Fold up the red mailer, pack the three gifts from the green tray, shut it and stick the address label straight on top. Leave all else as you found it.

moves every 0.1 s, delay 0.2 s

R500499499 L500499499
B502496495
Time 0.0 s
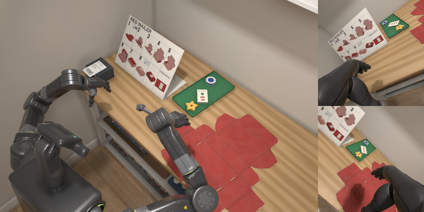C551 R518748427500600500562500579096t515488623i521606624m504606625r487607622l472604602e542743354 L436758480500600500438500422096t515512623i521394624m504394625r487393622l472396602e362762472

B506485483
B511470467
B516457454
B519450446
B519447443
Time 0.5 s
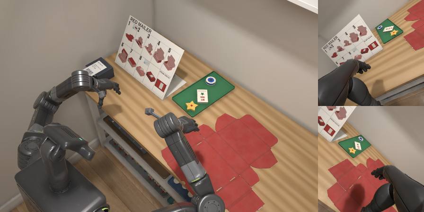C551 R536748414500600499569500573096t515488623i521606624m504606625r487607622l472604602e553743338 L458758474500600499431500427096t515512623i521394624m504394625r487393622l472396602e386761472

B517451446
B515458454
B511470466
B505485483
hold
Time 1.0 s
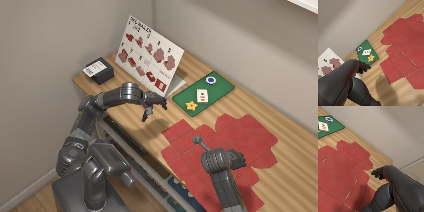C551 R571749380499600500580500559096t515488623i521606624m504606625r487607622l472604602e573743304 L505758453499600500419499441096t515512623i521394624m504394625r487393622l472396602e431761466

hold
hold
hold
hold
hold
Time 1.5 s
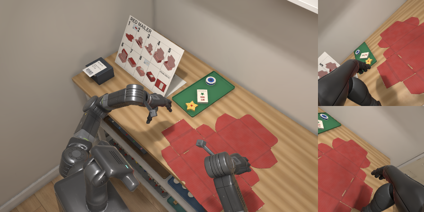C551 R570748380500600499581500559096t515488623i521606624m504606625r487607622l472604602e573743303 L505758454500600499419500441096t515512623i521394624m504394625r487393622l472396602e433762465

hold
hold
hold
Ri499500500m500490500r500497501
Ri497500500m500466493r500476499l501488505
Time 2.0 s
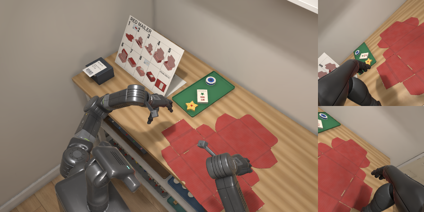C551 R571748380500600500581500559096t515488623i521606624m504606625r487607622l472604602e573743303 L506758453500600500419500442096t515512623i521394624m504394625r487393622l472396602e433762465

Ri495500500m501445471r501442481l504457504
Ri495500500m502450457r502439455l507437481
Rm502472461r503460449l506449456
Rm501491479l503476456
Rm501498492l500498474
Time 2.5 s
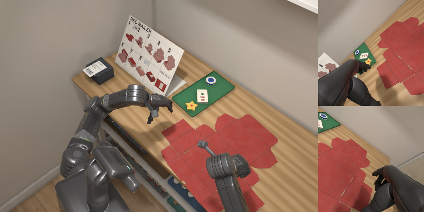C551 R571748380500600500581500559072t515488623i516605624m506545586r489540582l478541587e573743303 L506758453500600500419499442096t515512623i521394624m504394625r487393622l472396602e433762465

Rm500500494r500499496l500500494
Rr500501496l500501497
Rm500500497
Rr500501499l501500498
Rr500501500l501500499
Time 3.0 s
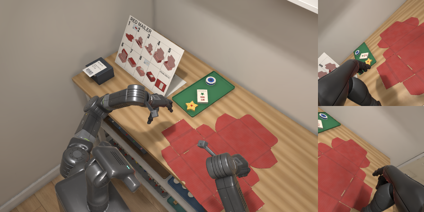C551 R571748380500600500581500559072t515488623i515605624m506544574r490540566l478539560e573743303 L506758453500600500419499442096t515512623i521394624m504394625r487393622l472396602e433762465

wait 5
R499500499500500501500
R498503500501500502500
R496507502501500505500
R493510504501500508500e500503498
R490513506502500511500
R488516506503500514500e500506495
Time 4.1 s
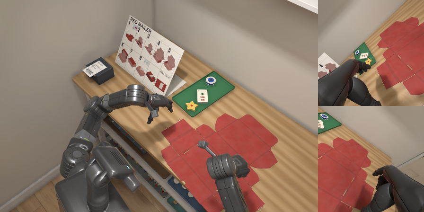C551 R570751380495600500581504559072t515488623i515605624m506544574r490541566l479539560e573744302 L506758453500600500419500442096t515512623i521394624m504394625r487393622l472396602e433761465

R485519507503501518500e500508495
R482520508503502521500e500509494
R479522509504503524500e500512494
R476521510504505528500e500513493
R473518510504507531500e499514493
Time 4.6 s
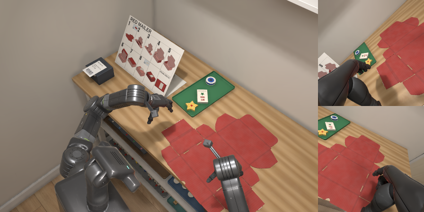C551 R561760385465594506577525558072t515488623i515605624m506544574r490541566l479539560e573749300 L506758453500600500419500442096t515512623i521394624m504394625r487393622l472396602e433761465

R471514511504509534500e499514492
R470509512504512538500e498515491
R470502514503515542500e498516491
R472492517503518546500e497515491
R476482519502520549500e497514491
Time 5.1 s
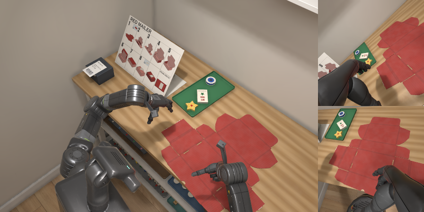C551 R545767392420556522559564550072t515488623i515605624m506544574r490541566l479539560e573756296 L506758453500600500419500442096t515512623i521394624m504394625r487393622l472396602e433761465

R481472521501522551500e497513491
R488464521500522551500e498511493
R494458520499522552500e498509494
R500455518498520551500e498508496
R505453515498518552500e498506497
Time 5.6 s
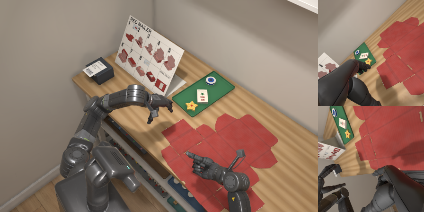C551 R535754403416486552509591540072t515488623i515605624m506544574r490541566l479539560e572761292 L506758453500600500419499442096t515512623i521394624m504394625r487393622l472396602e433762465

R509455511497516553500
R514460508496514554500
R518467505495512554500
R521474503494510555500
R522483501493509555500
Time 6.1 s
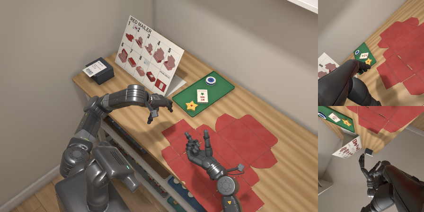C551 R542730412477435573442569543072t515488623i515605624m506544574r490541566l479539560e571764291 L506758453500600500419500442096t515512623i521394624m504394625r487393622l472396602e433761465

R522494500493508555500
R521503498492508554500
R519512496492507554500
R517520494492508553500e499505500
R513527492492509552500e499504500
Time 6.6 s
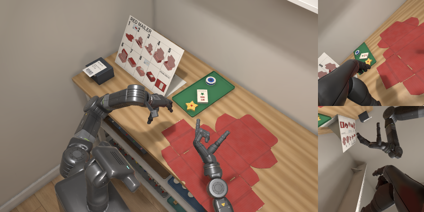C551 R557725413552466578416490553072t515488623i515605624m506544574r490541566l479539560e570765290 L506758453500600500419499442096t515512623i521394624m504394625r487393622l472396602e433761465

R509531490492510549500e500502500
R504535487491510547500e499502500
R500538485491511544500e499502499
R497538482491512541500
R494538480490513537500e500502500
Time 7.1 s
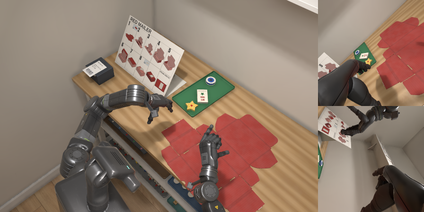C551 R563742409567527569454441567072t515488623i515605624m506544574r490541566l479539560e570767290 L506758453500600500419499442096t515512623i521394624m504394625r487393622l472396602e433762465

R492536478490513534500e501499500
R491533477490514530500
R489531476490514527500e500501501
R488528475490513524500
R489524475491513520500e500499500
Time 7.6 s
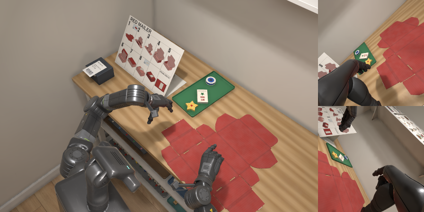C551 R559766397543578545517444581072t515488623i515605624m506544574r490541566l479539560e569768289 L506758453500600500419499442096t515512623i521394624m504394625r487393622l472396602e433762465

R489522476491512517500
R490518478492511514500
R492515480492510512500e500499502
R493512483493509509500
R494509485495507507500
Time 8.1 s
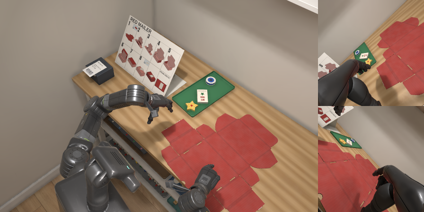C551 R553778385523593527548465580072t515488623i515605624m506544574r490541566l479539560e569769289 L506758453500600500419500442096t515512623i521394624m504394625r487393622l472396602e433762465

R495506488496505505500
R497504491497504504500
R498502495498502502500
R498500498499501501500
R499499499
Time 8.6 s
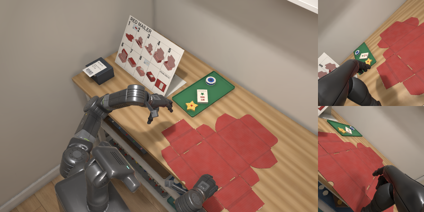C551 R550783378514598517561478576072t515488623i515605624m506544574r490541566l479539560e569769289 L506758453500600500419499442096t515512623i521394624m504394625r487393622l472396602e433762465

hold
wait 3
R499498498
hold
hold
hold
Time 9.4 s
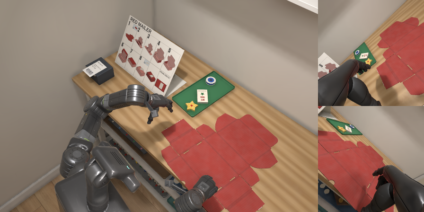C551 R549783377513598516562479576072t515488623i515605624m506544574r490541566l479539560e569769289 L506758453500600500419499442096t515512623i521394624m504394625r487393622l472396602e433762465

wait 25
R500501499t500501500i500495501 L509504496500504500500t500499500i500501500m500501500r500501500l500501500e501498500
R500503499t500506502i500488502 L520509492500509499500t500494501i500506501m500507500r500507500l500505503e502496501
R499506499t500511501i500483497e500501497 L530513489501513499500t500489501i500511501m500512500r500512500l500508504e505493501
R499508499t500514501i500486494 L536516487501516499500t500485501i500514501m500512500r500512500
R499507499t500512498i500488487 L539516486501517498500t500487500i500512500m500512500r500512500l501507503
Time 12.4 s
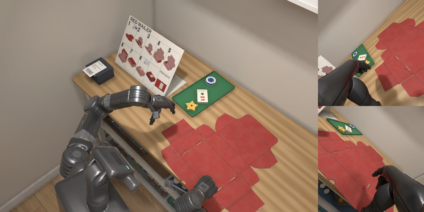C551 R549783377513598516562479576067t515489623i515600625m506544574r490541566l479539560e569770289 L510760452500600499416500446096t515510623i521397625m504396625r488395622l472397603e434761465

R499508499t500509493i501489485 L540518486500517498500t500488500i500511500m500512500r500512500l501506503
R499508499t500510487i500496493 L540518486500517498500t500487500i500511500m500512500r500512500l500510503
R499508499t501511485i501497495 L538518486501517498500t500486500i500512500m500512500r500512500l500514502
R499508499t500507492i500501499 L536520485501517498500t500488500i500512500m500512500r500512500
R499508499t499505502i501493496m500500499r500500498l500500499 L534524485501517499500t500491500i500512500m500512500r500512500l500506499
